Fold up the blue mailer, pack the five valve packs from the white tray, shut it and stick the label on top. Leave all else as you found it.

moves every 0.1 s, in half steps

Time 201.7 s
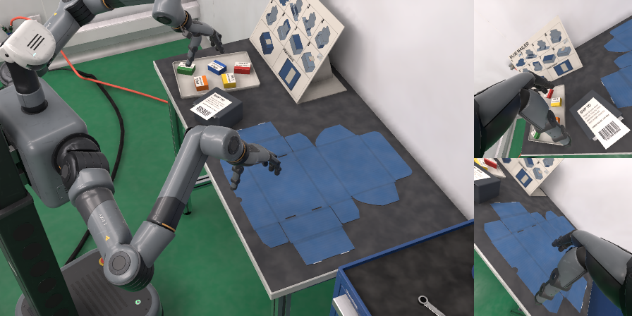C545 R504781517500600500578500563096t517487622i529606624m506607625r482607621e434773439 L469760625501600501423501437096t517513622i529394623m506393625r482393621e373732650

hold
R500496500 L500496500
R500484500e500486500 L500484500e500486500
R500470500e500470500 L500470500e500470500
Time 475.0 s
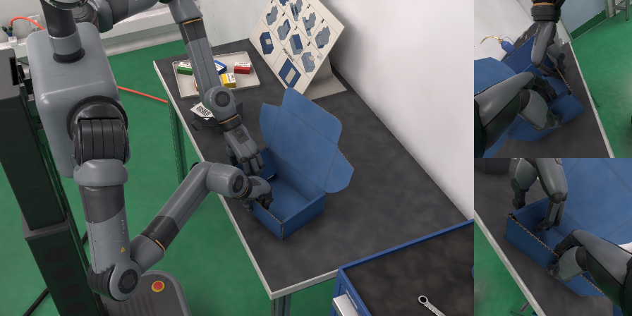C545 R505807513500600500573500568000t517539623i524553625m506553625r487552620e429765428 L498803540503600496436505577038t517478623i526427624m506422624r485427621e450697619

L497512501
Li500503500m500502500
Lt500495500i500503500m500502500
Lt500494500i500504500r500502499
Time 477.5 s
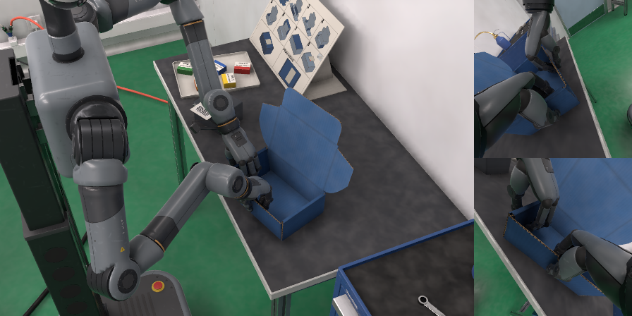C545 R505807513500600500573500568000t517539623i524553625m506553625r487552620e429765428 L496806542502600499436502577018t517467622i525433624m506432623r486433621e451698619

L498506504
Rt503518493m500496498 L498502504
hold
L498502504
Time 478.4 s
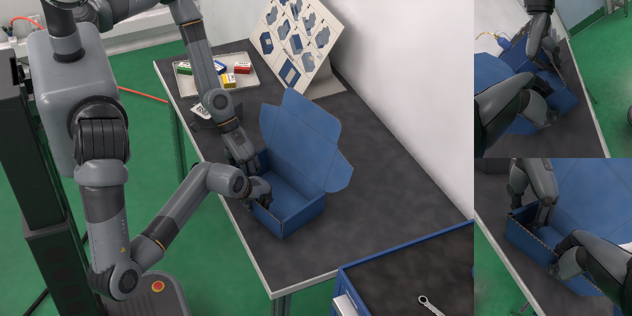C545 R505807513500600500573500568000t517539623i524553625m506553625r487552620e429765428 L496806543503600496436505577017t517466622i525433624m506432624r486433621e449698620

L496500503488502489500t503475490i499518495m500508498r500504499
L498500504488502489500r500504499
L499500502488500489500t504476490i498519494m500508497r500504499
L499498502488498489500t504476490r500504499
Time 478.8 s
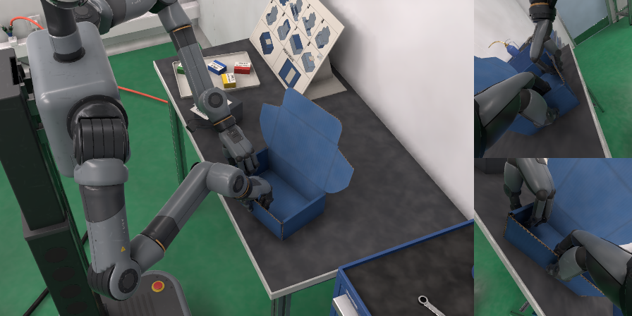C545 R505807513500600500573500568000t517539623i524553625m506553624r487552620e429765428 L496806543511599487437517576010t517463621i525437624m506436623r486435620e440709628

hold
Lt504477490i499516494m500506498r500504499
Lr500502500
Lm500505499
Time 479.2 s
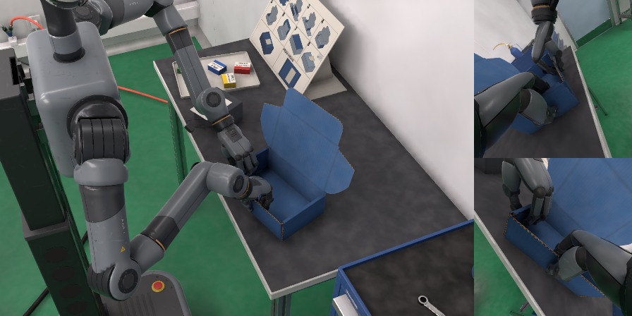C545 R505807512500600500573500568000t517539623i524553625m506553624r487552620e429765428 L496806543513598486437519575004t516460621i525440623m506439622r486437620e435713630

R499502502 Lt504478490i499515495r500502500
Lr500503499
hold
L501500494504502505500
L504500493509502509500
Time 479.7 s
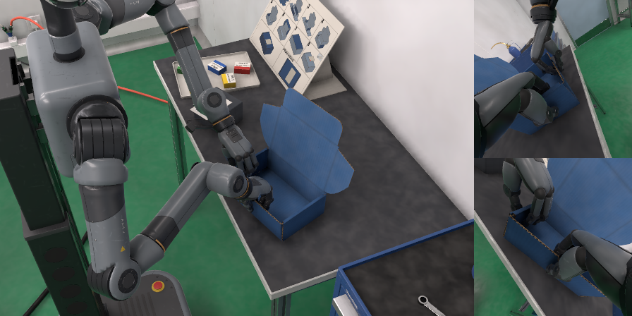C545 R505807512500600500573500568000t517539623i524553625m506553624r487552620e429765428 L496806543511599488437516576004t516460621i525440624m506439623r486438620e437712629

L505500491512500511500
L504500493514500512500
L502500492514500512500
L503502495514500512500
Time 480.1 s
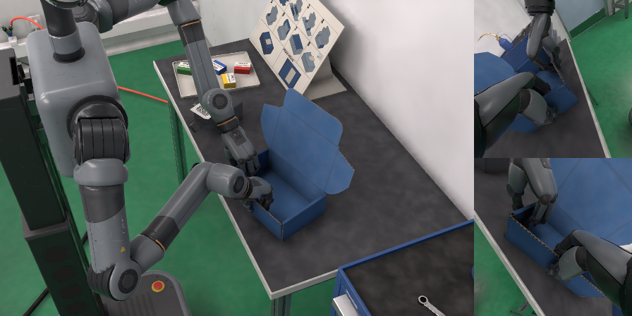C545 R505807512500600500573500568000t517539623i524553625m506553624r487552620e429765428 L496806543502600497436504577004t516461621i525441624m506440622r486439620e448700621

L503504495514500512500
L503504495514500512500t505476489r500501500
L503506495514502512500
L503506495514500512500
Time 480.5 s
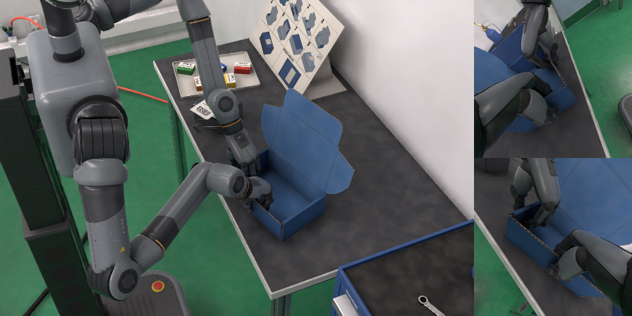C545 R505807512500600500573500568000t517539623i524553625m506553624r487552620e429765428 L496806542494600507436491577004t516462622i525442623m506440622r486439620e456690611

L502506496510500507500
hold
Lt505474488r500502500
hold
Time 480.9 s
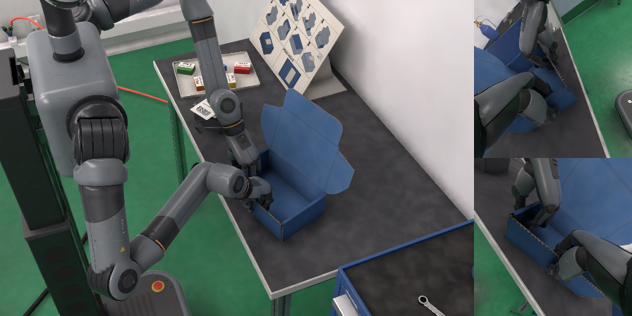C545 R505807512500600500573500568000t517539623i524553625m506553624r487552620e429765428 L496806542493599509437488576004t516462622i525442623m506441622r486440620e458687606

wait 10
L500506500t504480492i499509497m500501500
L499504502t501493498i500503499r500501500
Lt500501500i500499500m500499500r500499500
L499502502t500501500i500499500m500499500r500498500
Lt500501500i500498500m500498500r500497500
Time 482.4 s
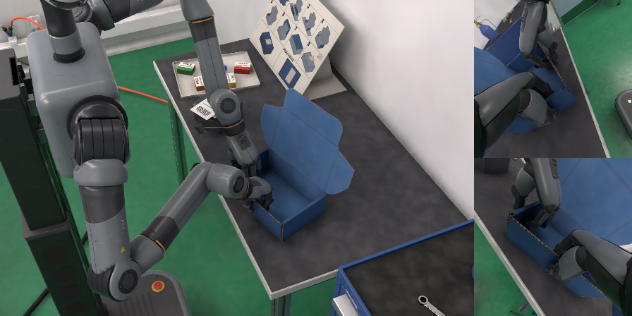C545 R505807512500600500573500568000t517539623i524553625m506553624r487552620e429765428 L496806542492599510437488577008t516464622i525441624m506440622r486440620e458687606

Lt500501500i500498500m500497500r500497500
Lt500507500i501494500m500493500r499494500
Lt501516501i501487501m500487502r499490500
Lt501517501i501487501m500487502r499489501
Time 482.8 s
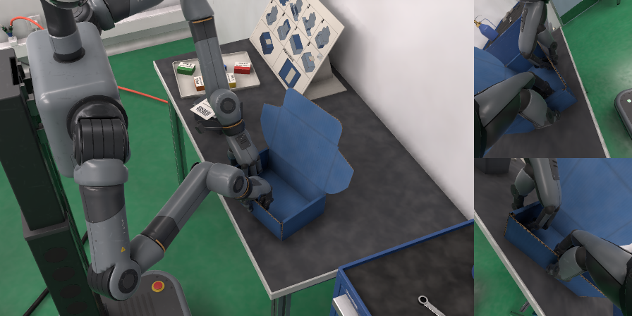C545 R505807513500600500573500568000t517539623i524553625m506553624r487552620e429765428 L496807542492599510437488576022t516471623i525434624m506432623r486433620e459687606

Lt501511501m500492502r499491501
Li500496500
hold
L500484500i500499500
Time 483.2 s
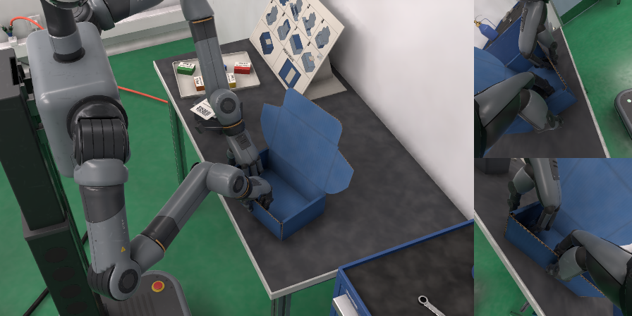C545 R505807513500600500573500568000t517539623i524553625m506553624r487552620e429765428 L496806543492599510437488576041t517482624i526425624m506424625r485424621e459687606

L498464499
L496436503498496499500t500501500i500498500m500499500r500499500
L493412505496492495500i500499500
L484412514493486492500t500503500i500497500m500497500r500497500
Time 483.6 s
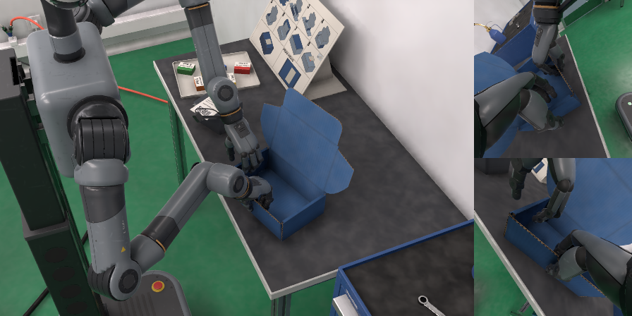C545 R505807513500600500573500568000t517539623i524553625m506553624r487552620e429765428 L496793543494599508434490575043t517483624i526424625m506424625r485423621e455675607

L475428528491478491500t500501500i500499500m500499500r500499500e445448542
L471448544492470494500t500504500i500496500m500496500r500497500e442458544
L474466561496466498500t500501500i500499500m500499500r500499500e443468541
L477474576498466499500t500504500i500496500m500496500r500496500e437474544
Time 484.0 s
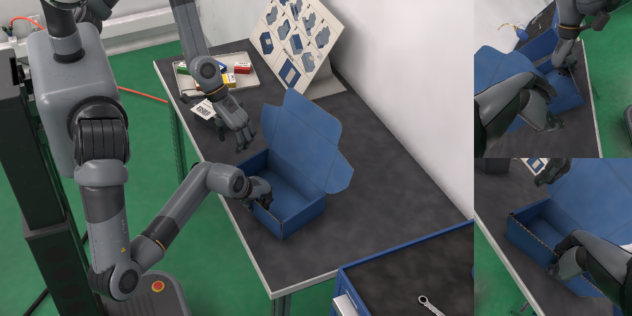C545 R505807513500600500573500568000t517539623i524553625m506553624r487552620e429765428 L490781552498600502420497560049t517486624i527421625m506420625r485421621e442666617

L480478588499466497500t500501500i500499500m500499500r500499500e419492562
R499500502 L480480597501466498500t500504500i500497500m500497500r500496500e398516576
R499502506500502500500 L477484603500468500500t500501500i500499500m500499500r500499500e384528573
R500500513 L478486605500468500500t500504500i500497500m500497500r500496500e380532560
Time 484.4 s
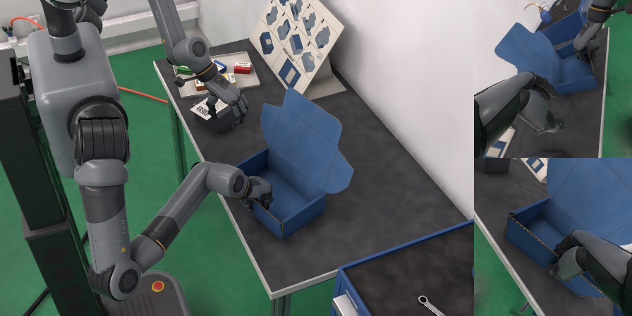C545 R505807513500600500573500568000t517539623i524553625m506553624r487552620e429765428 L486776572499600501407499538054t517488624i527418625m506418625r484418621e421668632

R501500521500504500500 L482490605501468498500t500501500i500499500m500499500r500499500e381532545
R503500526500506500500 L483492604501468498500t500504500i500496500m500496500r500497500e391530530
R502500532500508500500 L484494602499468497500t500501500i500499500m500499500r500499500e397530517
R500500540500510500500 L484496602499466497500t500503500i500497500m500497500r500497500e405532510
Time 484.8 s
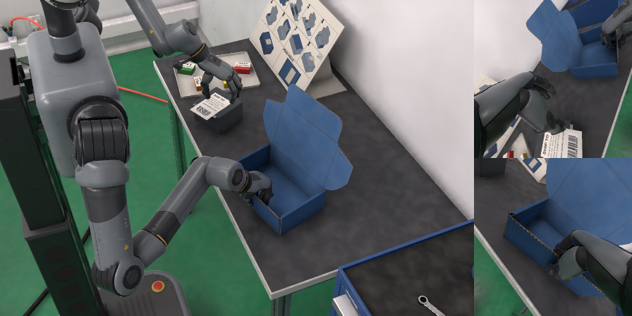C545 R505807519500600500576500565000t517539623i524553625m506553624r487552620e430768434 L482774595501600500401501514059t517491624i527415625m506415625r484415621e396675639

R500500545500510500500 L486500598500466500500t500501500i500499500m500499500r500499500e419532504
R501500547500510500500 L486500598502466501500t500503500i500497500m500497500r500497500e434524498
R502500548498512499500 L485504600502466501500t500501500i500499500m500499500r500499500e445518494
R503500551500512500500 L485504600502464501500t500503500i500497500m500497500r500497500
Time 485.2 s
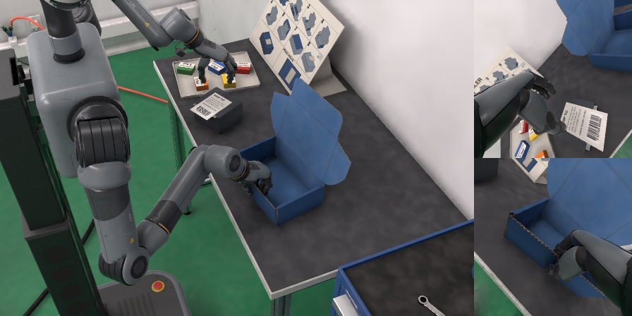C545 R505807529500600500582500558000t517539623i524553625m506553624r487552620e432772444 L478774617501600500401501488064t516493624i527413625m506413625r484413621e380680639

R502500553500512500500 L487504601500464500500t500502500i500499500m500499500r500499500
R502500553500512500500 L490504603500464500500t500503500i500498500m500497500r500498500
R501498555500512500500e518504545 L492504604502466501500m500499500
R502498553501512498500t500518493m500496498r500498499e533500532 L494506600502466501500t500502500i500498500m500498500r500498500
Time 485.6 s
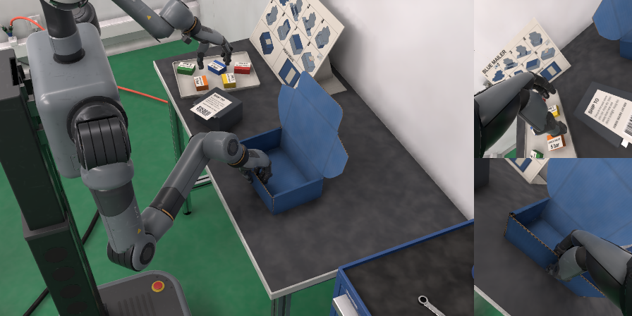C545 R506806540500600500587500550000t517539623i524553625m506553624r487552620e435774455 L476775640500600500407500462068t516496624i527412625m506411625r484411621e376681638

R503500547500512500500e539498524 L495510598501466498500i500498500r500498500
R502500541500510500500e541496521 L498512597501464498500t500502500i500498500m500498500r500498500
R501498538500508500500e541494516 L498512596502464501500e521508508
R502500532500508500500e536494514 L499520594502468501500i500499500e529512510
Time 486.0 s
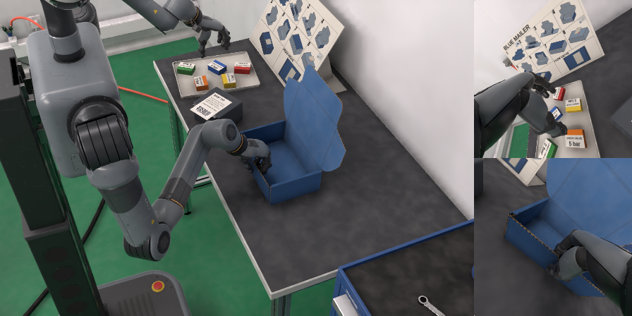C545 R506806550500600500590500543000t517539623i524553625m506553624r487551620e443774460 L475778661501600500421501439072t516497624i528409625m506409625r483409621e379681639

R503500526500506500500e527494514 L496534592500470500500
R502498519500504500500e521496508 L500532579501474498500
R501500512e519496503 L500530558502480501500
Re514498498 L501518534502488501500
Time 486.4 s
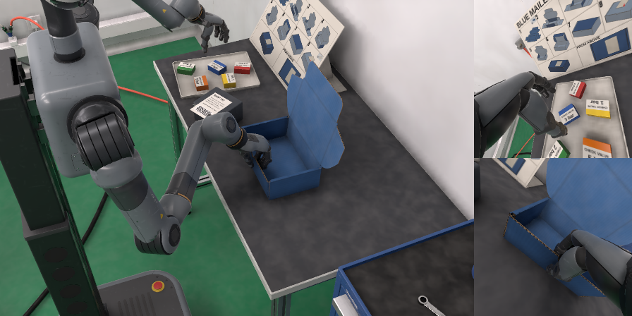C545 R507806554501600500592500540000t517539623i524553625m506553624r487551620e449773462 L474785678500600500434500425072t516498624i528409625m506409625r483409621e386684641

hold
hold
L498498499
R500498500
